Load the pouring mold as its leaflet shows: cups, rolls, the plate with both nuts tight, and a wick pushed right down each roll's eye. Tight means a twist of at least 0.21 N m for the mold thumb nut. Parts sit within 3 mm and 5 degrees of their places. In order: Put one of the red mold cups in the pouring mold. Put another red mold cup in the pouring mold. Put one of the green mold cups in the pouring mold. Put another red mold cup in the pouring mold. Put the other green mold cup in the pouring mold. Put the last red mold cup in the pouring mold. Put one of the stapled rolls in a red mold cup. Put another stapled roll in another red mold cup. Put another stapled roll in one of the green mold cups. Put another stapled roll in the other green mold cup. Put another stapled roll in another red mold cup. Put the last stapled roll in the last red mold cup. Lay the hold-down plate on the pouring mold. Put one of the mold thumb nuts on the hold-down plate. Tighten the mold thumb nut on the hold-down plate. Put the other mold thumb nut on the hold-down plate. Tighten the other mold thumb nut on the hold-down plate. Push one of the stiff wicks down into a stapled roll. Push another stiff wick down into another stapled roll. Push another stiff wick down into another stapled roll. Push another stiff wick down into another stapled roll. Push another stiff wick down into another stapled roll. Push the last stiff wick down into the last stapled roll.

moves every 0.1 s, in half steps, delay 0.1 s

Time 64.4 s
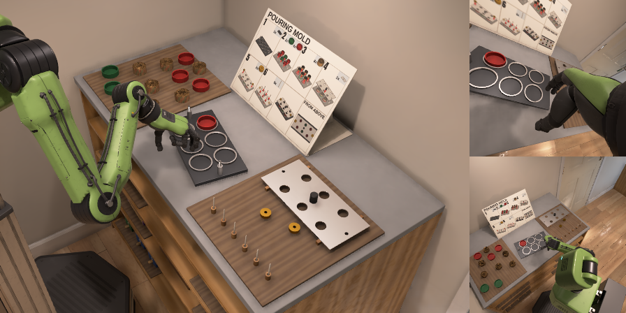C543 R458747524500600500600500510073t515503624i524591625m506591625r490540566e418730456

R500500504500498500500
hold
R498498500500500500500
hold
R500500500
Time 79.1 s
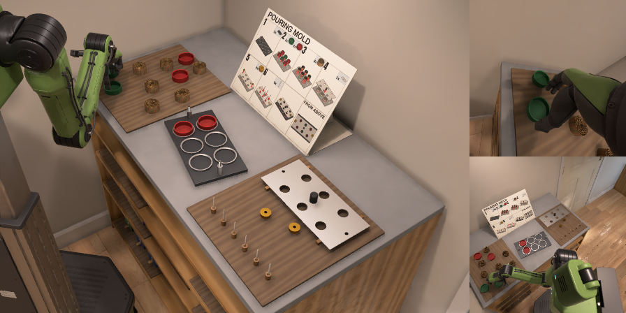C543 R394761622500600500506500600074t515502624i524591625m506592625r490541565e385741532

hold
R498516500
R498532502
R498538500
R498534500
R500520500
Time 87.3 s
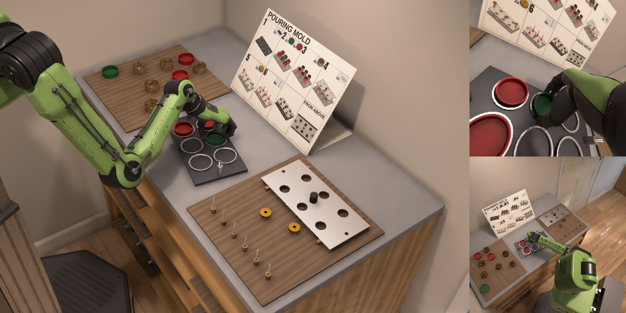C543 R484766558500600500597500525055t516510625i524580625m507581625r490543556e428733486

Rt500496500i500504500m500505500
Rt500495500i500507500m500508500r500498504
Rt499497500r500497506
Rt499497500m500503500r500498507
Rr500499506
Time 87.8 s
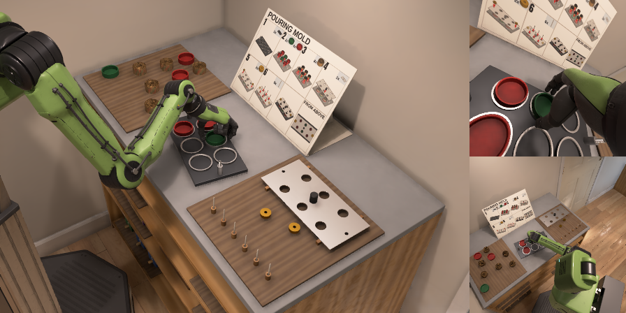C543 R484767558500600500597500525066t515507625i524588625m507589625r490541560e428733486

Rm500499500
Rt500496499r500500503
hold
Rt499495499r500500501
hold
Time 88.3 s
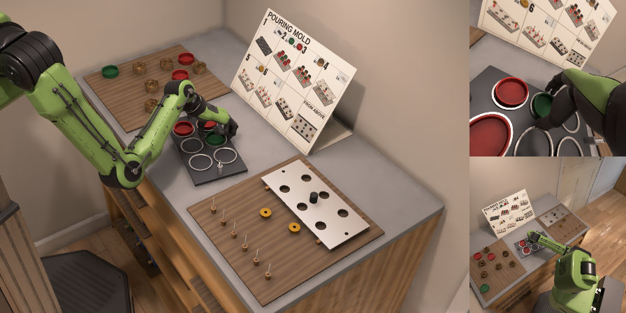C543 R484767558500600500597500525067t515506624i524588625m507588625r490541566e428733486

R500494500t500499500
R500466500500506500500t500502500
R500436504500512500500t500499501i500503500m500503500
R506416515500510500500
R516416532
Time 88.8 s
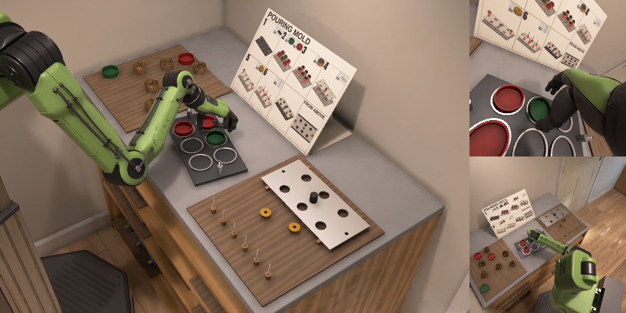C543 R484758558500600500598500520072t515503624i524590625m507590625r490541566e430732487

R531442563500492500500
R542474590500478500500
R548494603500472500500
R545498602500472500500
R540500588500478498500
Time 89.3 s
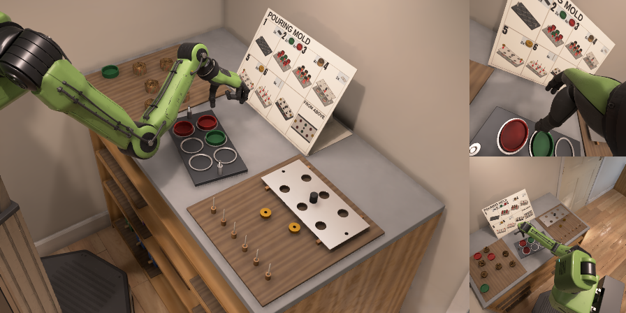C543 R494747579499600500594501533074t514502625i524591625m507591625r490541566e436727508

R530500567502482498500
R516500536
R505500511
hold
hold
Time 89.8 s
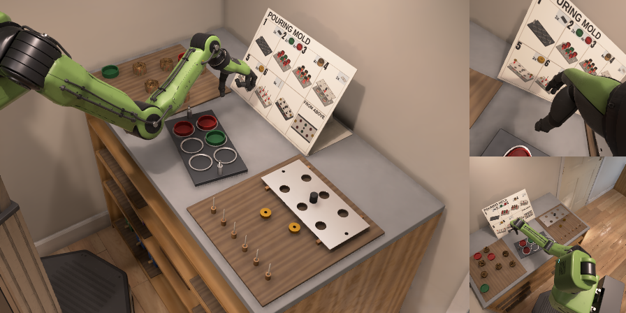C543 R499747591500600500590500543074t514502625i524591625m507591625r490541566e438722521

hold
B500500501
B500500508
B500500522
R498500502 B500500538
B500500552
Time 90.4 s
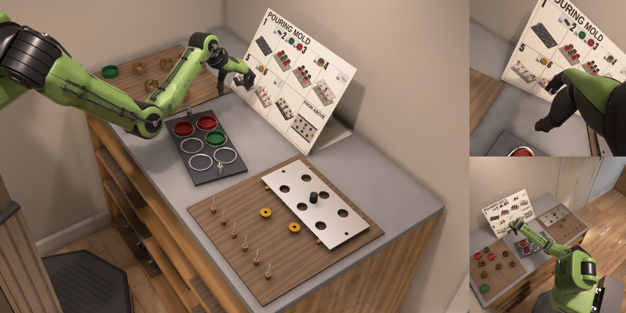C543 R497747594500600500589500545074t514502625i524591625m507591625r490541566e437722524

R498500504 B500500562
R498498502 B500500569
R498498500500498500500 B500500573
R498500500 B500500573
B500500568
